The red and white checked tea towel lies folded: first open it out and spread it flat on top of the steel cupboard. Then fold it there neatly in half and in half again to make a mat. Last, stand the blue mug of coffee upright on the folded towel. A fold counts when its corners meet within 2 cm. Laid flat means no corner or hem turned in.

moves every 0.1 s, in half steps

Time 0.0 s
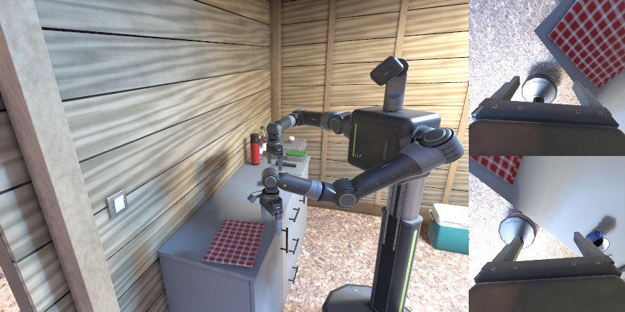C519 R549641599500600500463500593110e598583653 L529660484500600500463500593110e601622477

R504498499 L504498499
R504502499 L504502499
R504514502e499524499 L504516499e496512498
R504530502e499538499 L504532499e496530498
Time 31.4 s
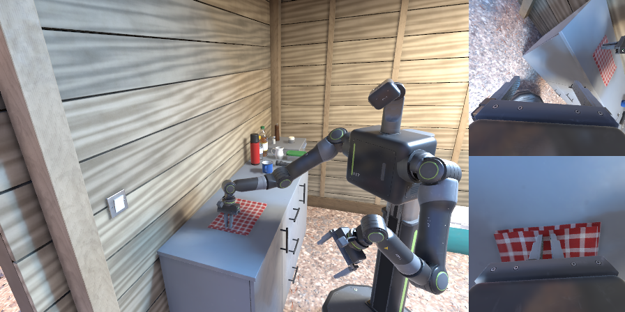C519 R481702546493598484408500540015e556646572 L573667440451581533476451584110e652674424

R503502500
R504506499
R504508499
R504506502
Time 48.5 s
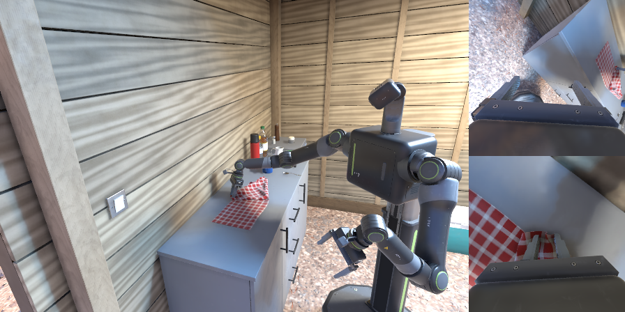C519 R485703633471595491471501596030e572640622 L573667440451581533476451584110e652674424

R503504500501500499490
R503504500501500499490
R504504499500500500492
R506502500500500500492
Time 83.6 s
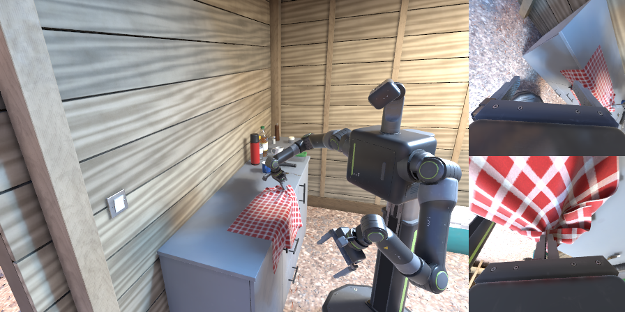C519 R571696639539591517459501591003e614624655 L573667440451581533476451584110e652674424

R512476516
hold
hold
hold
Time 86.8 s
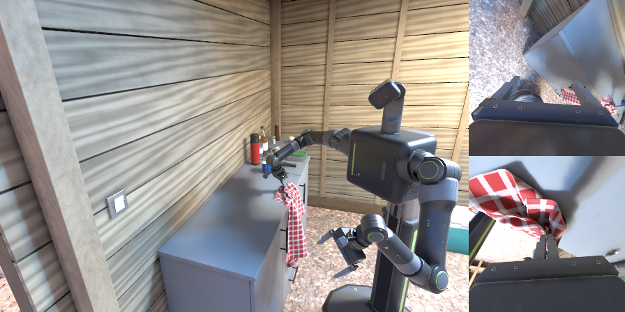C519 R572695641539591516459501591003e614617657 L573667440451581533476451584110e652674424

hold
hold
hold
hold
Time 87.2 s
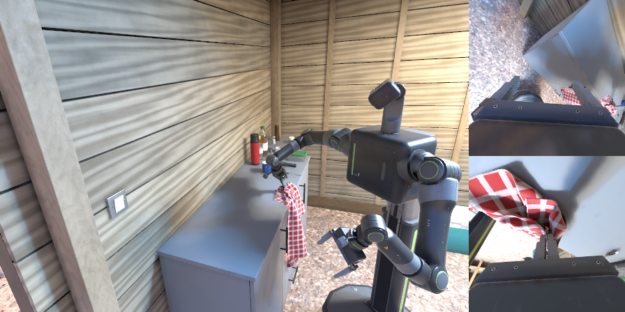C519 R572695641539591516459501591003e614617657 L573667440451581533476451584110e652674424

hold
hold
hold
hold
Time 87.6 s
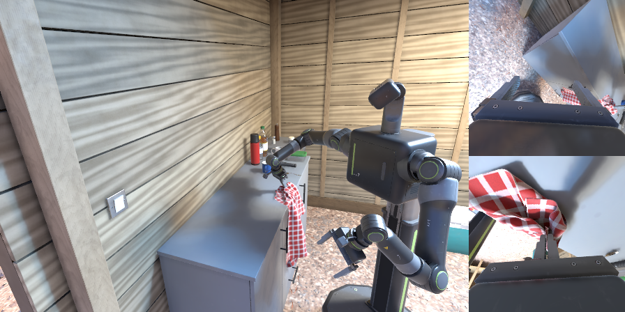C519 R572695641539591516459501591003e614617657 L573667440451581533476451584110e652674424

hold
hold
hold
hold
hold
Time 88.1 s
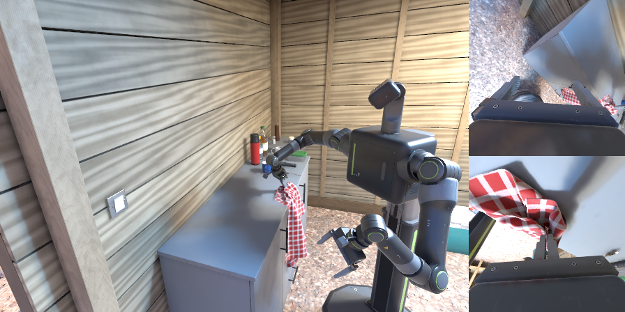C519 R572695641539591516459501591003e614617657 L573667440451581533476451584110e652674424

R488486487499500501500
R473474473
R464466466495500507500
R458462460494498514500
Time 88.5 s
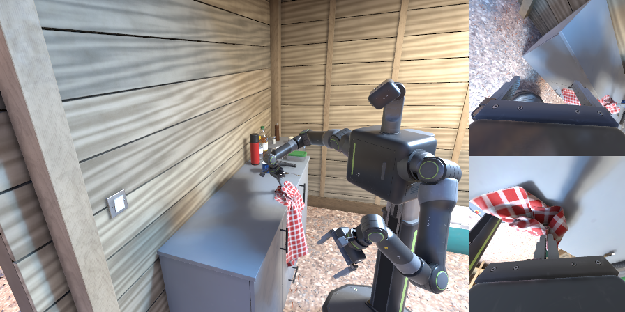C519 R565689635536592514459502591003e610617656 L573667440451581533476451584110e652674424

R453454454491494517500
R449448449489494518500
R445440442489494521500
R441434435487492525500
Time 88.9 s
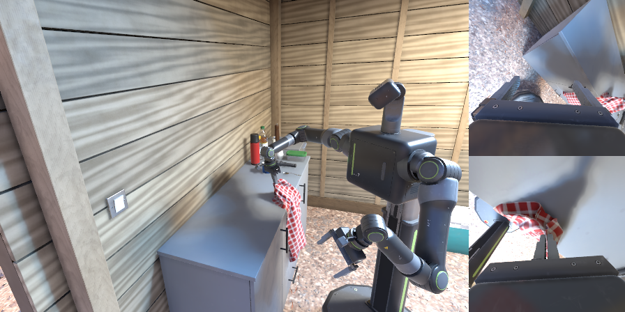C519 R555679624523597509455503589003e604610655 L573667440451581533476451584110e652674424

R440428433486490523500
R441424432486488523500
R445424434486488526500
R448422434486488526500
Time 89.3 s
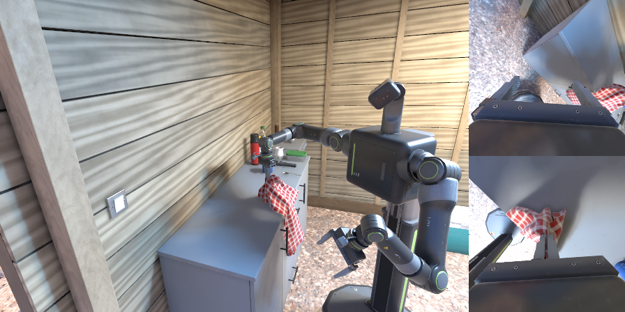C519 R539661608502600499446502584003e597604653 L573667440451581533476451584110e652674424

R451420434486488523500
R454418434486486523500
R455416433486486523500
R458414433486486523500
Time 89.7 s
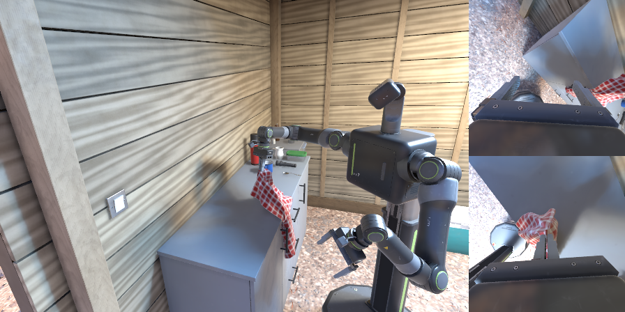C519 R528642593485598487437500578003e589606649 L573667440451581533476451584110e652674424

R461412436486486523500
R462410437486486523500
R463408441486486523500
R465406443486486523500
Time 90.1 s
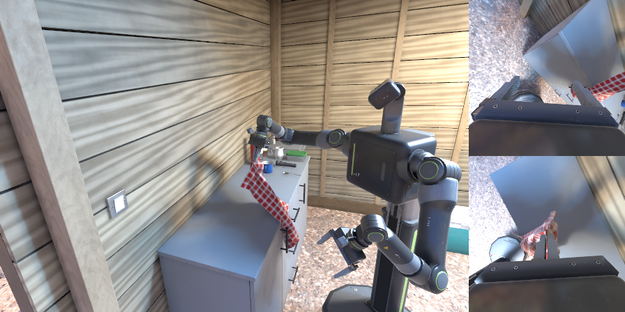C519 R520625581472593477430497571003e578610641 L573667440451581533476451584110e652674424

R466402447486486523500
R467400452486486521500
R470398455486486521500
R470396457485486522500
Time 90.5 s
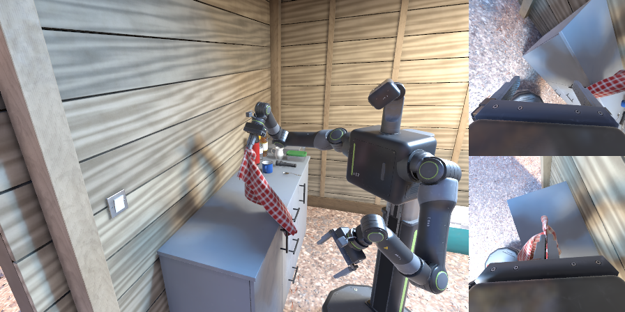C519 R511600569460583462423492563003e565608630 L573667440451581533476451584110e652674424

R471394462485486519500
R473392465485486519500
R476390468485488519500
R477390472485488516500
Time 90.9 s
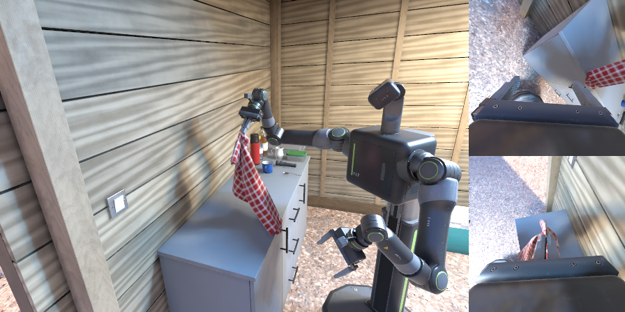C519 R504576561454572448418488556003e555601618 L573667440451581533476451584110e652674424

R479388476484490515500
R480390478484490515500
R482400484485490513500
R485410486487492512500
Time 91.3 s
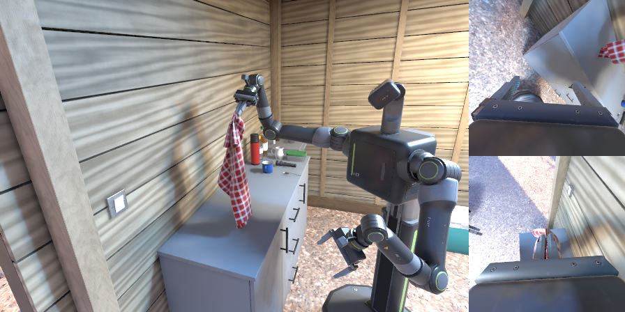C519 R499553557453561436415486550003e550588607 L573667440451581533476451584110e652674424

R488420489488496511500
R491430490490496509500
R495440491490496507500
R496448493491496505500
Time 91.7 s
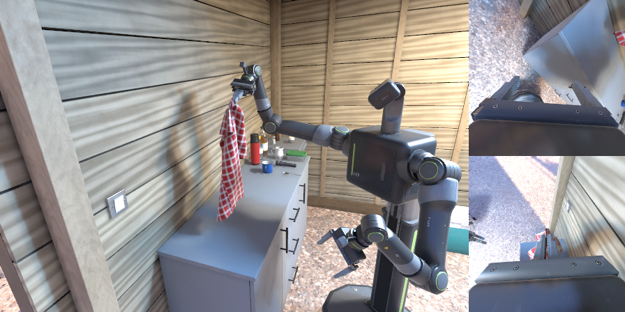C519 R497539555452553430413485548003e548578600 L573667440451581533476451584110e652674424

R495456494494498505500
R495460494494498505500
R497466494494498503500
R500472494496500501500
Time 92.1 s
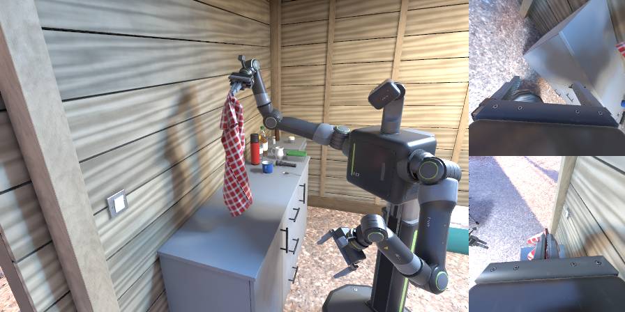C519 R495531554452549427413485547003e549571596 L573667440451581533476451584110e652674424

R502482496497500503500
hold
hold
hold
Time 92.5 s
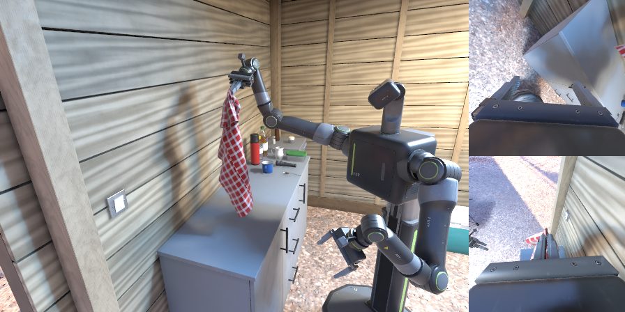C519 R495529554452548427413485547003e549570595 L573667440451581533476451584110e652674424

hold
hold
hold
hold
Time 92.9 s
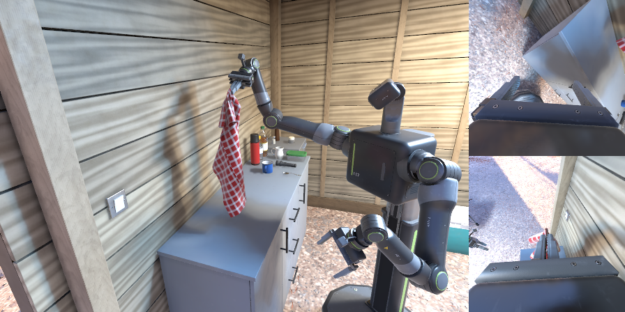C519 R495529554452548427413485547003e549570595 L573667440451581533476451584110e652674424

hold
hold
hold
hold
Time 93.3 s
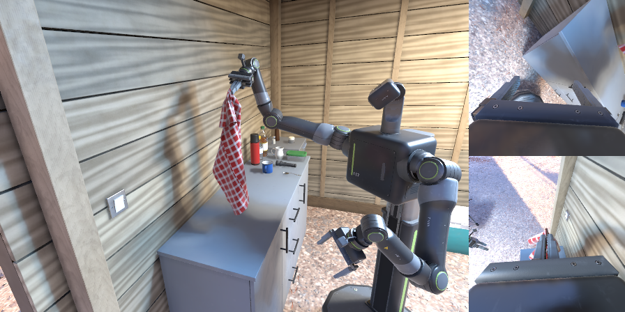C519 R495529554452548427413485547003e549570595 L573667440451581533476451584110e652674424

hold
hold
hold
hold
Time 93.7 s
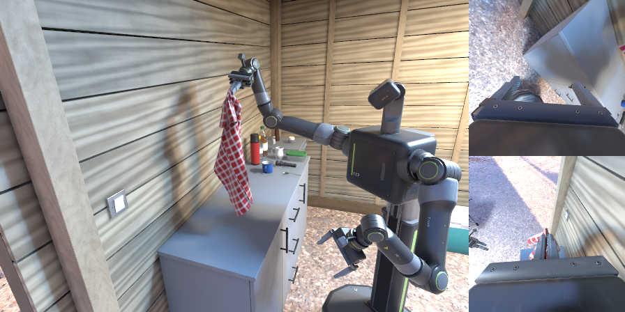C519 R495529554452548427413485547003e549570595 L573667440451581533476451584110e652674424

hold
hold
hold
hold
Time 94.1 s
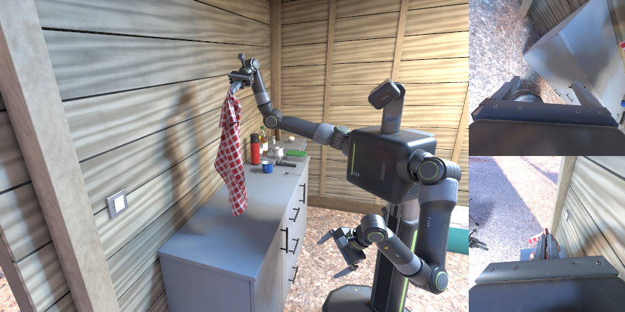C519 R495529554452548427413485547003e549570595 L573667440451581533476451584110e652674424

hold
hold
hold
hold
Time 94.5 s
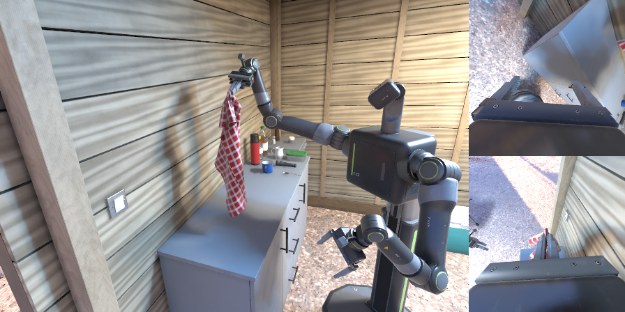C519 R495529554452548427413485547003e549570595 L573667440451581533476451584110e652674424

hold
hold
hold
hold
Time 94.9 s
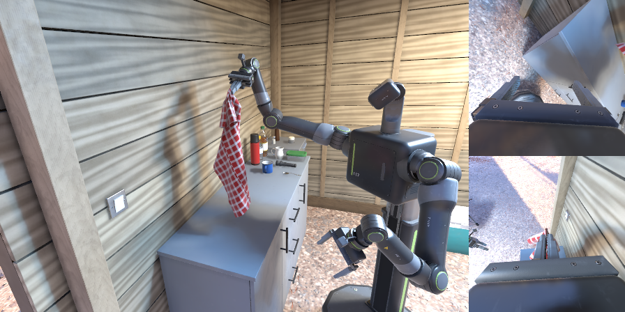C519 R495529554452548427413485547003e549570595 L573667440451581533476451584110e652674424

hold
hold
hold
hold
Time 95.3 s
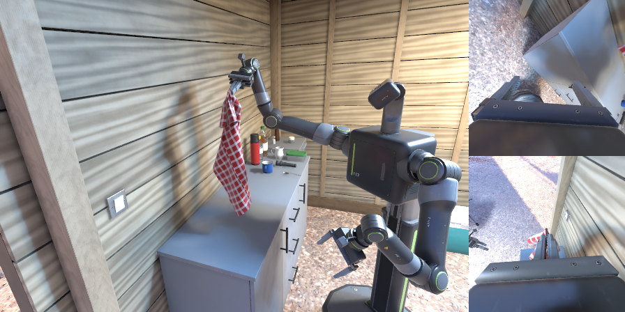C519 R495529554452548427413485547003e549570595 L573667440451581533476451584110e652674424

hold
hold
hold
hold
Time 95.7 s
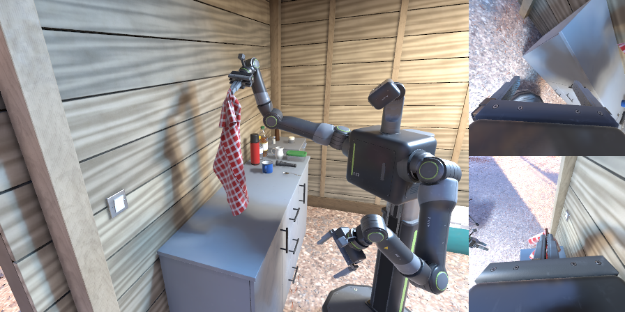C519 R495529554452548427413485547003e549570595 L573667440451581533476451584110e652674424

hold
hold
hold
hold
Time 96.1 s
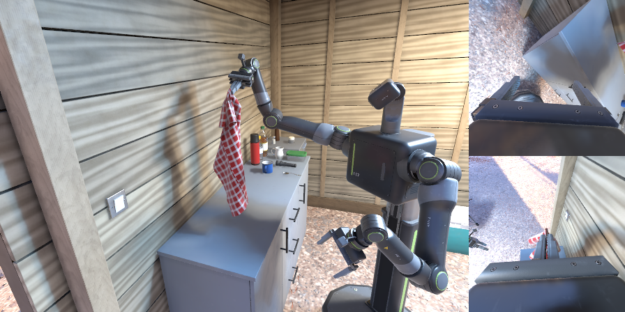C519 R495529554452548427413485547003e549570595 L573667440451581533476451584110e652674424

hold
hold
hold
hold
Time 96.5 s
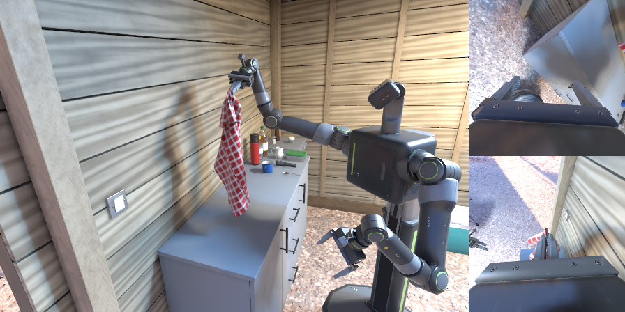C519 R495529554452548427413485547003e549570595 L573667440451581533476451584110e652674424

hold
hold
hold
hold
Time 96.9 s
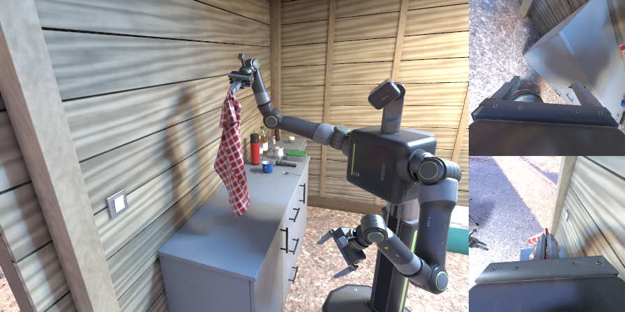C519 R495529554452548427413485547003e549570595 L573667440451581533476451584110e652674424

hold
hold
hold
hold
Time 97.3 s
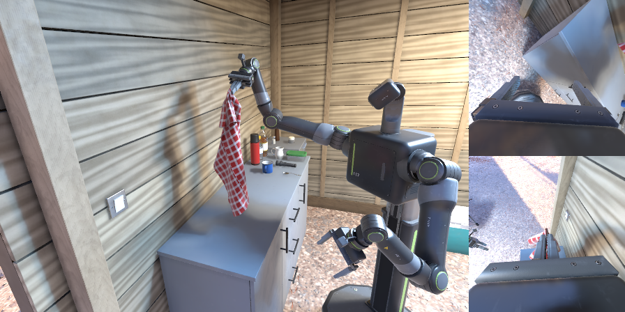C519 R495529554452548427413485547003e549570595 L573667440451581533476451584110e652674424

hold
hold
hold
hold
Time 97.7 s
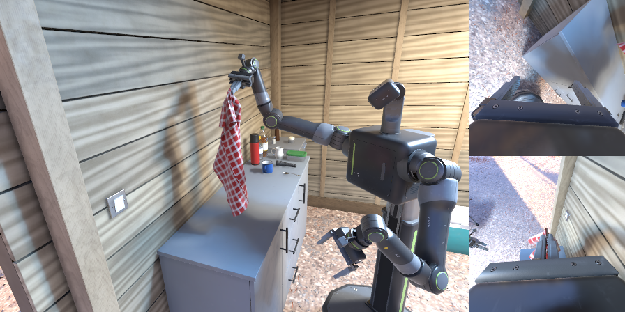C519 R495529554452548427413485547003e549570595 L573667440451581533476451584110e652674424

hold
hold
hold
hold
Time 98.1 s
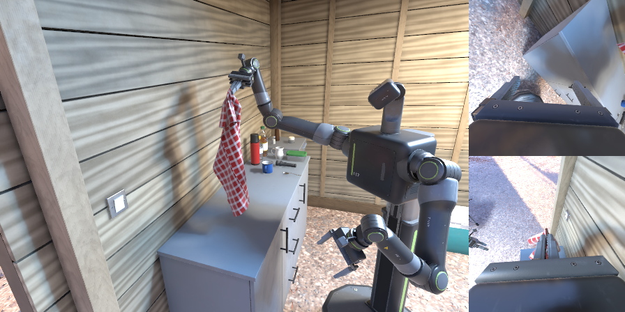C519 R495529554452548427413485547003e549570595 L573667440451581533476451584110e652674424

hold
hold
hold
hold
hold
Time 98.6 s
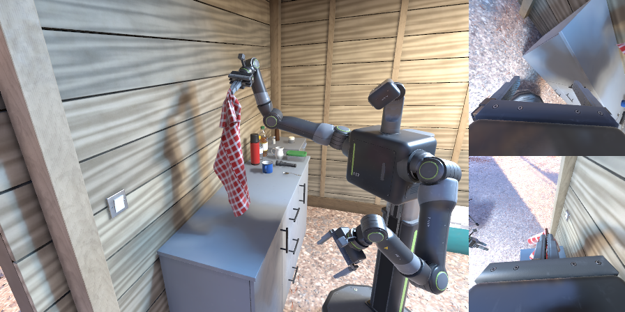C519 R495529554452548427413485547003e549570595 L573667440451581533476451584110e652674424

hold
hold
hold
hold
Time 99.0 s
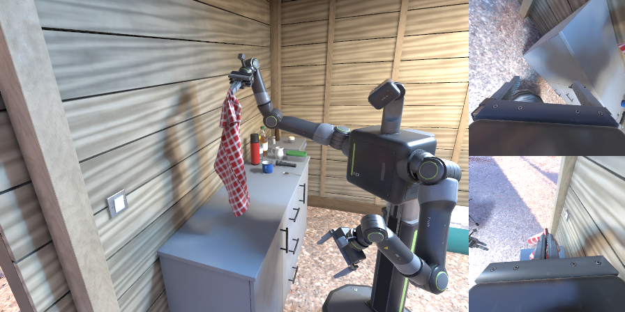C519 R495529554452548427413485547003e549570595 L573667440451581533476451584110e652674424

hold
hold
hold
hold
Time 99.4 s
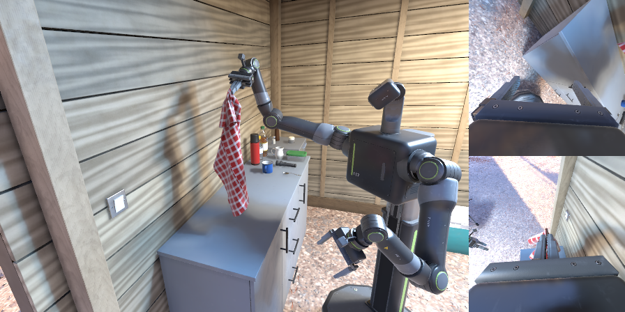C519 R495529554452548427413485547003e549570595 L573667440451581533476451584110e652674424

hold
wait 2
R506498497
R512496489 L501502501499504501500
R521494478 L498504504500508503500
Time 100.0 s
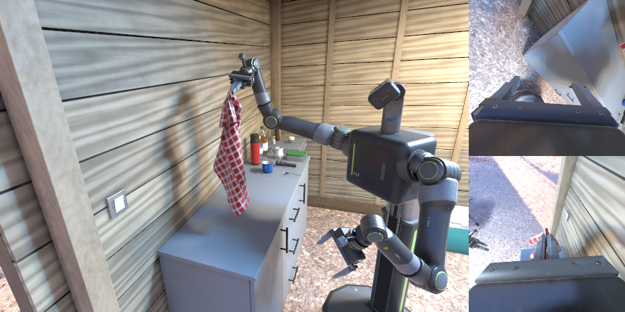C519 R496529553452548427413485547003e549570595 L573668440452581534478451584110e652674425

R524494470497498500500 L497506506498510504500
R527494467 L497508506498512504500
R530494465497498500500 L495510507500514506500
R533494459496498501500 L495510507498518507500
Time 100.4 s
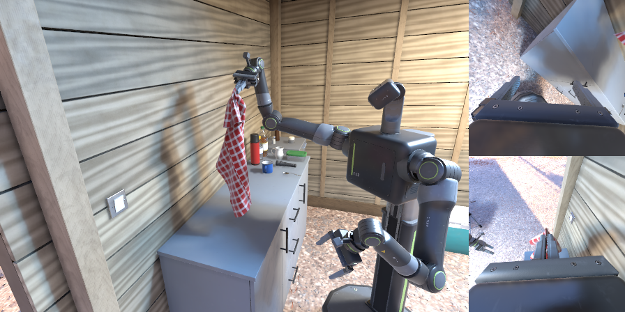C519 R501528545453547425413486546003e548572593 L571670442452579538489451586110e652675426

R535492455496498501500 L494510508497522511500
R539490451494498500500 L494512511496526514500
R545490443492498500500 L492514512496532517500
R548490437492498500500 L489516512496538520500
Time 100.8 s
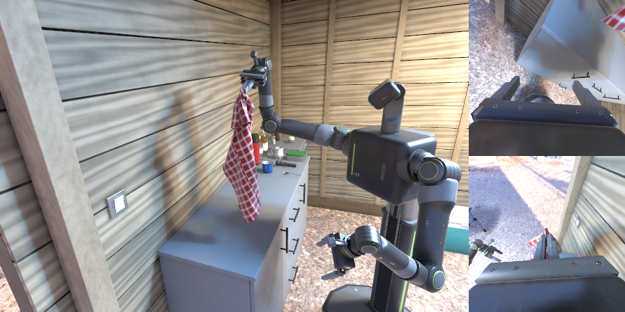C519 R510527534453543423412488546003e546574588 L569673445453575547514454588110e652676428

R551490435493496501500 L489518512495542524500
R554488432491496502500 L489518515494542527500
R553488430490496501500 L489518515497542530500
R553490433489496499500 L489516515497542532500
